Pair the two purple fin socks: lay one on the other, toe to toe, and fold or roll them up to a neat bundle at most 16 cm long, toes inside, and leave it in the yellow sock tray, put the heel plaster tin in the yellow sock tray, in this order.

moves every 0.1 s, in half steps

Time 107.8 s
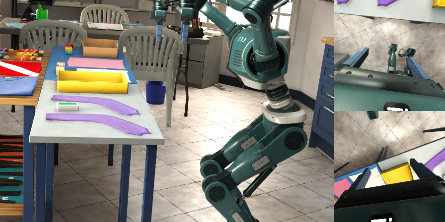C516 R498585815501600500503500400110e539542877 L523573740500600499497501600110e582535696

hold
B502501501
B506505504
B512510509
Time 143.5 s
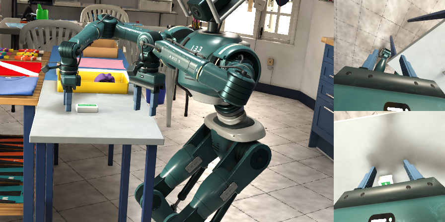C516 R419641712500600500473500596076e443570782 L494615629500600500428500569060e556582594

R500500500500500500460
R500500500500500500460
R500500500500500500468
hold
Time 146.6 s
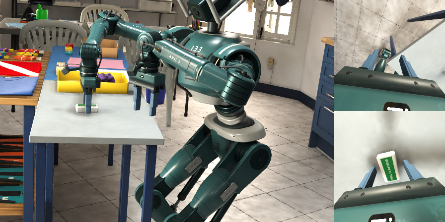C516 R437642712500600500476500597076e444568785 L494615629500600500428500569060e556582594

R500500500500500500460
R500500500500500500460
R500500500500500500460
hold
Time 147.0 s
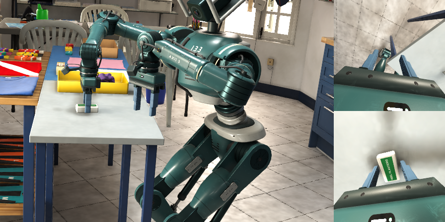C516 R437642712500600500476500597055e444568785 L494615629500600500428500569060e556582594

hold
hold
hold
hold
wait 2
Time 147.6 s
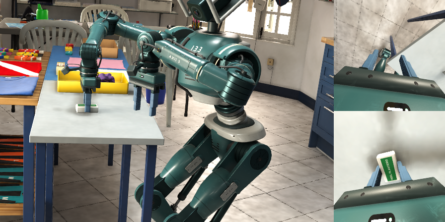C516 R437642712500600500476500597043e444568785 L494615629500600500428500569060e556582594

R497476512
R492454525
R483440549
R476442573
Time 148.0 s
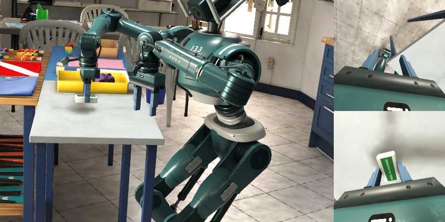C516 R435634717499600500476500597043e446565791 L494615629500600500428500569060e556582594

R466452599501502498500e531490593
R459464618e539498603
R457474630500502500500
R455480636500502500500
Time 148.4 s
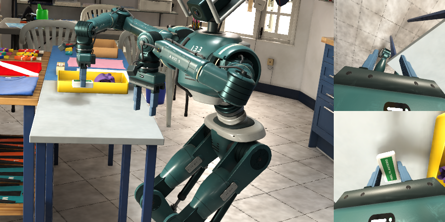C516 R428625741500600499477501597043e454565812 L494615629500600500428500569060e556582594

R454490638
R453496635503502499500
R454502638503504499500
R452508637
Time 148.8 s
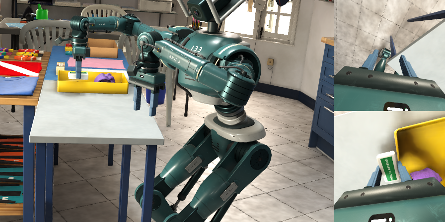C516 R417624773501600499479501598043e465573829 L494615629500600500428500569060e556582594

R455518631502502501500
R459526618502502501500
R468540595
R475552570
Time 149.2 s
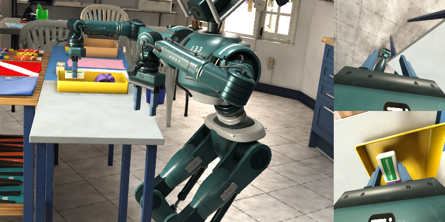C516 R410631796500600499480501598043e472579837 L494615629500600500428500569060e556582594

R485556541
R491550523
R497536507
R499520502
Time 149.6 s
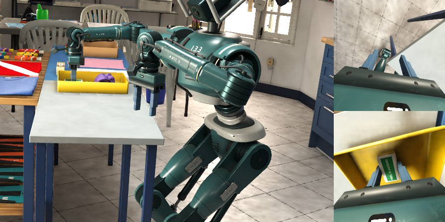C516 R408640800500600500480500598043e473582838 L494615629500600500428500569060e556582594

R500508500
hold
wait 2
R500502500500500500521
hold
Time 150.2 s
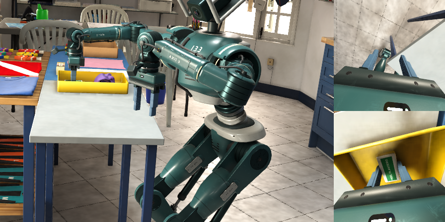C516 R408640800500600500480500598043e474582838 L494615629500600500428500569060e556582594

hold
hold
hold
hold
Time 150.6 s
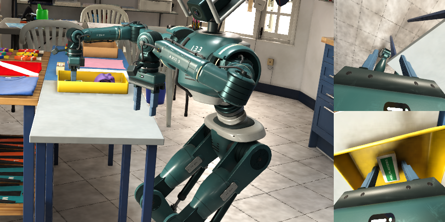C516 R408641800500600500480500598064e474582838 L494615629500600500428500569060e556582594

R500494500
R500472500
R504446500500500500521e503488499
R513422502e507486503
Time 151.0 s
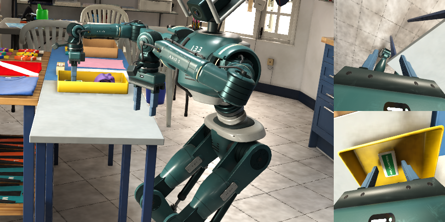C516 R409633800500600500480500598069e474581838 L494615629500600500428500569060e556582594

R521408503
R526410506
R528420507
R522442504
